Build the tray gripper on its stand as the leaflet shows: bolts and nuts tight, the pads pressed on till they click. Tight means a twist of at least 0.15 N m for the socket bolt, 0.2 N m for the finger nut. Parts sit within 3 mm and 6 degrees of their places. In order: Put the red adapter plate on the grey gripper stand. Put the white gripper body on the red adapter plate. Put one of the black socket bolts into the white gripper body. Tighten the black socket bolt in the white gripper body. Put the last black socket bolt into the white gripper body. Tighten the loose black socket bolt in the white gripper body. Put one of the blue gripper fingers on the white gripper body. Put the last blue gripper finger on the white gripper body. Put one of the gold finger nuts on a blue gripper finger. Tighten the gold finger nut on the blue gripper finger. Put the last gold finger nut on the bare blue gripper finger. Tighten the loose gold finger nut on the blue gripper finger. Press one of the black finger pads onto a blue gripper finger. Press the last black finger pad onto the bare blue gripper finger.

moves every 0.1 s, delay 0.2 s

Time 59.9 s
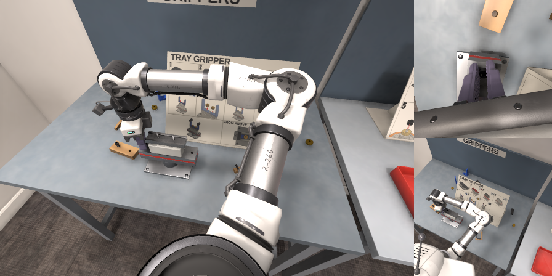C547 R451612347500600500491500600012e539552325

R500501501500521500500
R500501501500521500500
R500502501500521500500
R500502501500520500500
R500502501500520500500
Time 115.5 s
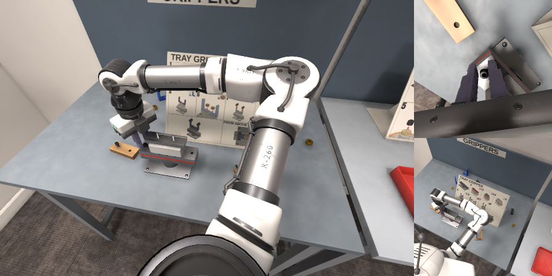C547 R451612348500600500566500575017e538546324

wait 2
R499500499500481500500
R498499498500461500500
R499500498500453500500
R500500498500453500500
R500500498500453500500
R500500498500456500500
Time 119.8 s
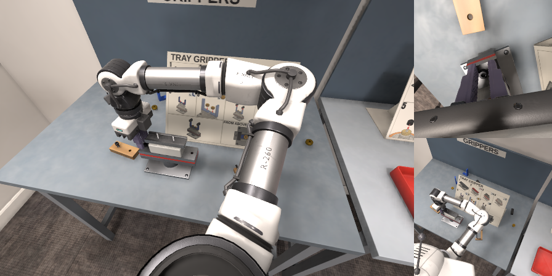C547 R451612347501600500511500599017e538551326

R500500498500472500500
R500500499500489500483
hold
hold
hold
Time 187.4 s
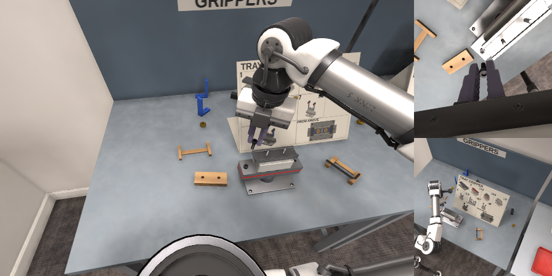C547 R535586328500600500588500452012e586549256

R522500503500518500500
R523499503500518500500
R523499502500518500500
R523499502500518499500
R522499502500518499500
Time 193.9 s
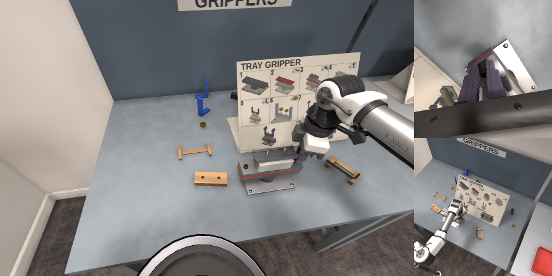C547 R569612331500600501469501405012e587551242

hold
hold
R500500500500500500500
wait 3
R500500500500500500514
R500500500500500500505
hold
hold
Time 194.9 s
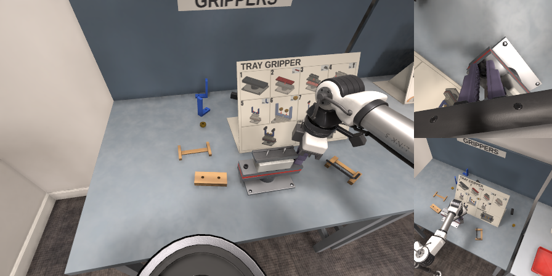C547 R569612331500600500465500406012e587551242

R500500500500493500500
R500501501499476500500
R500501501499461500500
R500500502500455500500
R500500502501454500500
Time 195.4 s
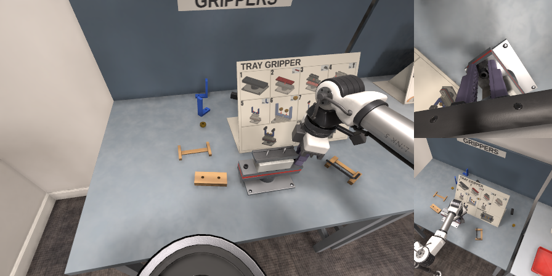C547 R569612331500600500496500400017e587553243

R499500502500454500500
R499500502500461500483
R499500502500479500500
R500500500
hold
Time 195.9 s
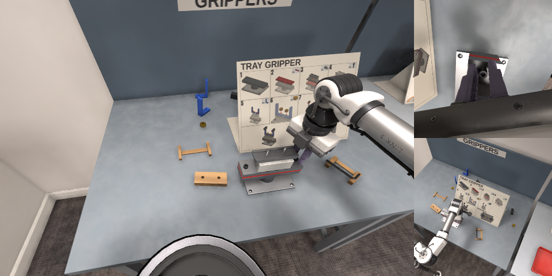C547 R568612333500600500561500421017e588557244

R500500499500500500500
hold
R500500499500505500500
R501500498500518500500
R501501498500530500500e499497498
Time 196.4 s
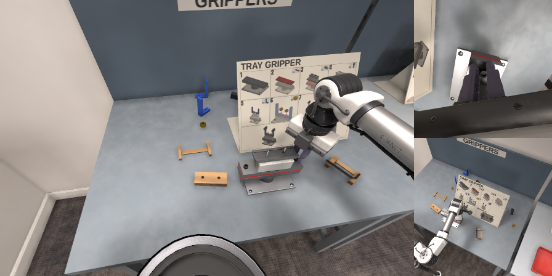C547 R568612333500600500559500419012e588557244

R501501497500534500500
R501501497500535500500
R501501497499535500500
R501501497499535500500
R500501497500535500500
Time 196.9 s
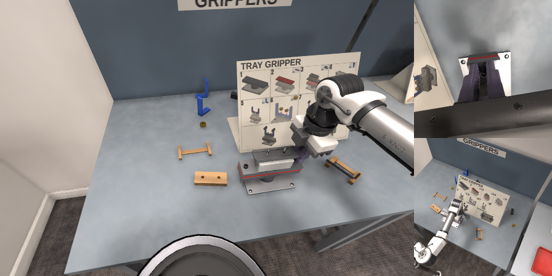C547 R569612332500600500505500400012e588554243

R500501497500530500515
R500501498499517500505
hold
hold
R500500501500493500500
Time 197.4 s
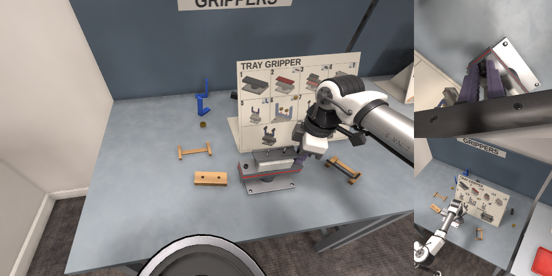C547 R569612331500600500466500406023e587550242

R500500502500476500500
R500500502500461500500
R500500502500455500500
R500500502500455500500e504515503
R500500503500455500500
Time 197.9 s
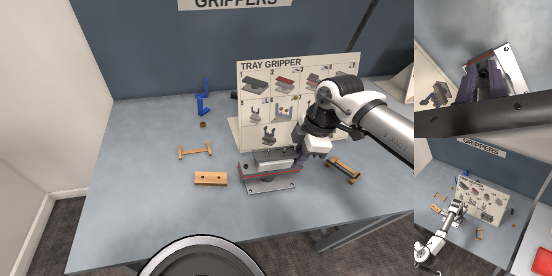C547 R569612332500600500505500400017e588553243

R500500502500461500483
R500500501500478500500
hold
hold
hold
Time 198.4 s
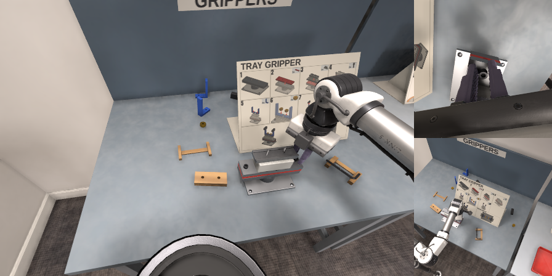C547 R569612333500600500562500421012e589558245

hold
R500500499500505500500
R501500498500518500500
R501500498500530500500
R501500497500535500500
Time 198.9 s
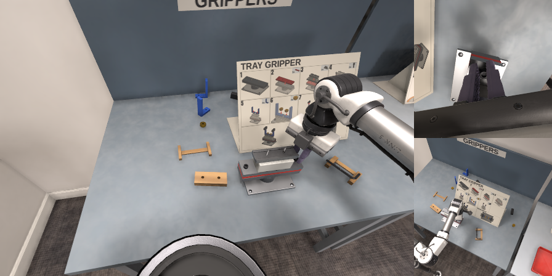C547 R569612333500600500552500415012e588557244

R501500497500535500500
R500500497500535500500
R500500497500535500500
R500500497499535500500
R500500498499529500515e499495498
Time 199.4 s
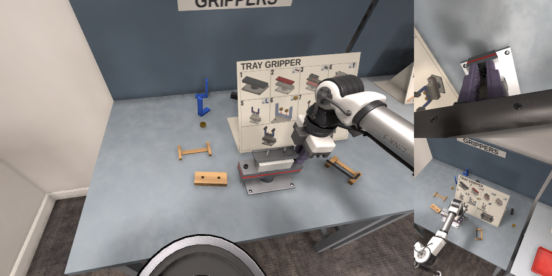C547 R569612331500600500486500401012e587552243

R501500498500516500505
hold
R500500500500501500500
hold
hold
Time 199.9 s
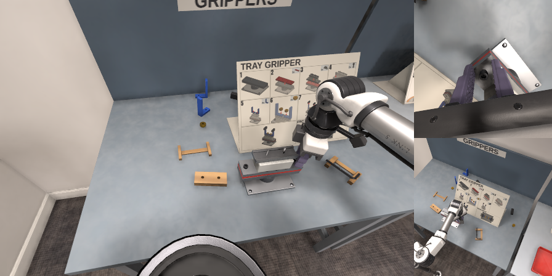C547 R569612331500600500465500406018e587551242

R500500500500493500500
R500500501500476500500
R500500502500461500500
R500500503500455500500
R500500502500454500500
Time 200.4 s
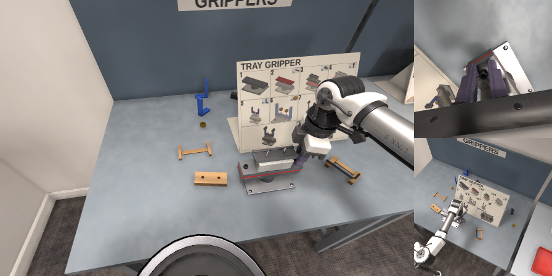C547 R569612332500600500505500400017e588553243

R499500502500454500500
R499500502500461500483
R500500501500479500500
hold
hold
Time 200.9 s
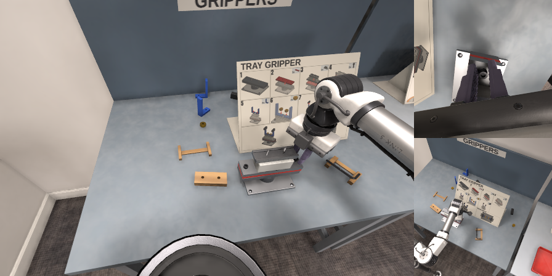C547 R569612333500600500561500421012e589558244

hold
hold
R500500498500505499500
R501500497500518500500
R501500497499530500500e499495498
R501500496499535500500
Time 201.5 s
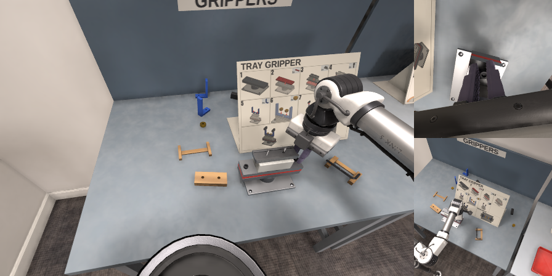C547 R569612333500600501557501418012e588557244

R501501496499535500500
R500501496499535500500
R500501496499535500500
R500501496499536500500
R500501497499530500500
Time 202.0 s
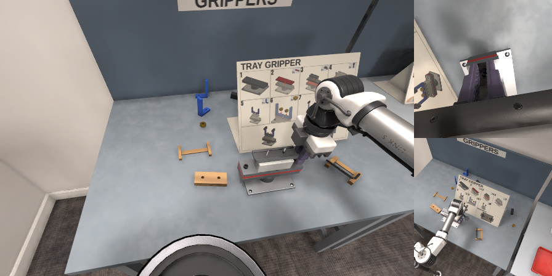C547 R569612332500600501499501400012e587553243

R500501498499517500500
hold
hold
R500501498500501500514
R500501498500501500505
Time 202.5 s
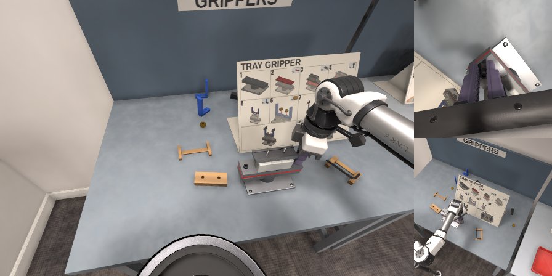C547 R569612331500600500466500406012e587550242

hold
hold
hold
hold
R500500501499499500500
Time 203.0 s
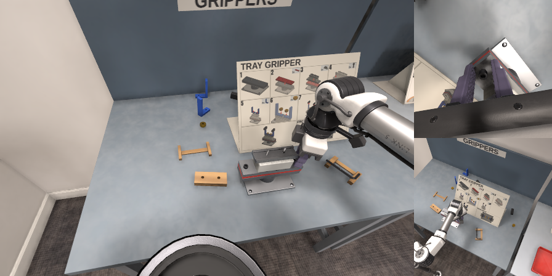C547 R569612331500600500466500406017e587551242

R500500501500485500500
R500500502500467500500e504514502
R500500503500457500500
R500500503500455500500
R500500502500454500500
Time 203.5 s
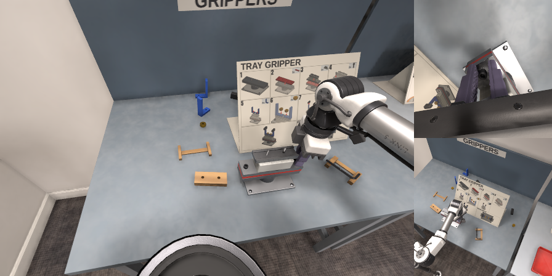C547 R569612332500600500505500400017e588555243

R499500502500455500483
R499500502500469500500
hold
R500500500500498500500
hold
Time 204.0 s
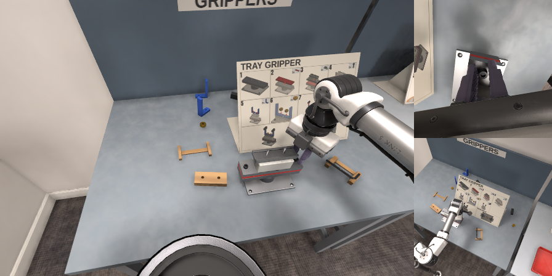C547 R568612333500600500561500421013e589558244

hold
R501500499500501500500
R501500498500512500500
R501500498500525500500
R501500497500533500500
R501500497500535500500
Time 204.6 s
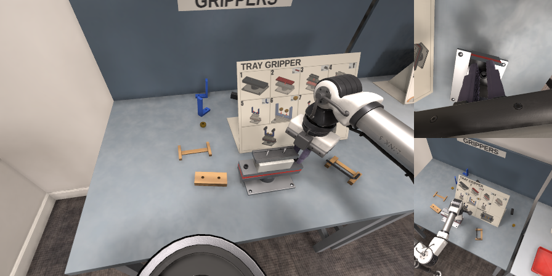C547 R569612332500600500547500412012e589557244

R501500497499535500500
R501501497499535500500
R501501497500535500500
R501501498500534500515e498494498
R501501498499524500505
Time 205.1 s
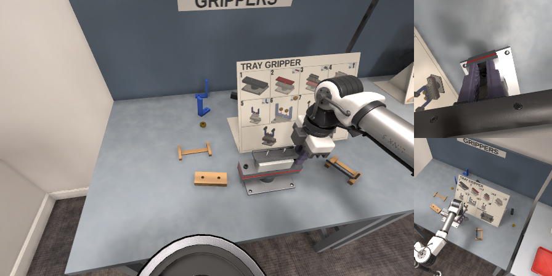C547 R569612332500600500486500401012e587552243

R501501499499511500500
hold
hold
hold
R500501500500499500500
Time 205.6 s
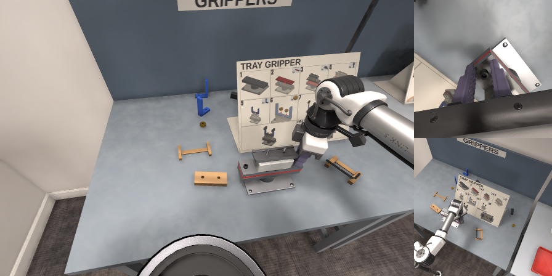C547 R569612331500600500466500406017e587551243

R500500501500485500500
R500500502500467500500
R499500503500457500500
R499500502500455500500
R499500502500454500500
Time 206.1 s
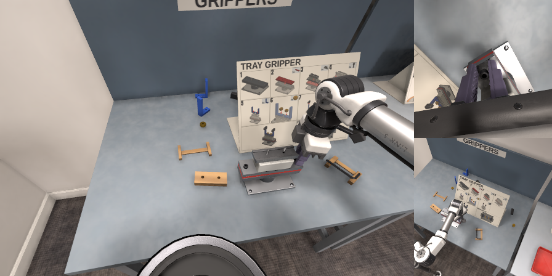C547 R569612332500600500496500400017e588554243

R499500501500455500483
R499500501500470500500
R500500500500488500500
hold
hold
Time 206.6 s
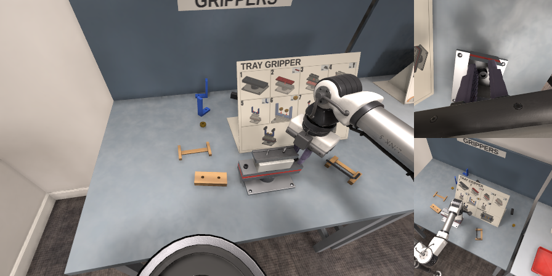C547 R568612333500600500561500421012e589558244

R501500499500511500500
R501500498500525500500e500499497
R501500498500534500500
R501500497500535500500
R501500497500535500500
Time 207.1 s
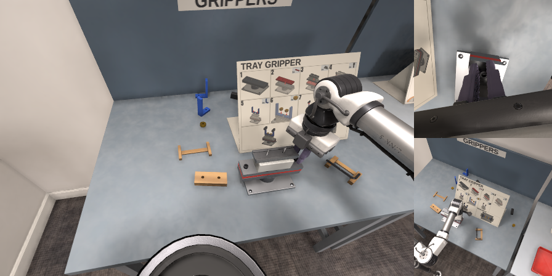C547 R569612332500600500536500407012e588557244

R501500497500535500500
R500501497500535500500
R500501497500534500514
R500501498499524500505
hold
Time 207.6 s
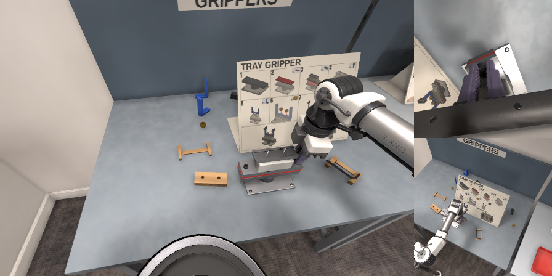C547 R569612331500600500474501403012e587552243

hold
hold
hold
R500501501500499500500
R500501501500485500500
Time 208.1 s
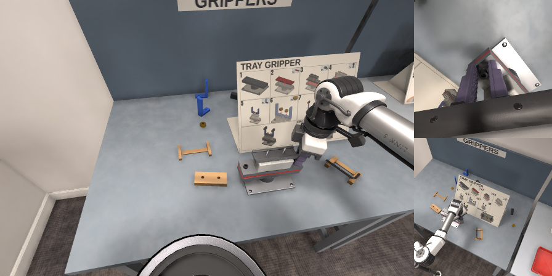C547 R569612331500600500466500406017e587551243

R500500502500467500500
R500500503500457501500
R500500503500455500500
R499500502500454500500
R499500502500455500483e503514503
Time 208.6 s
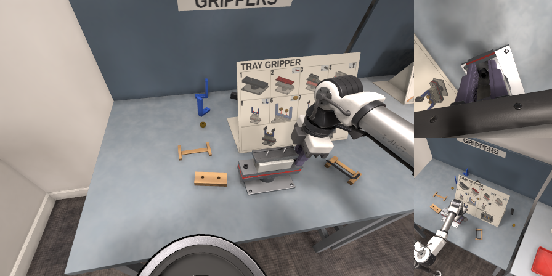C547 R569612332500600500521500402017e588555244

R499500501500470500500
R500500500500488500500
R500500500
R501500500500500500500
hold
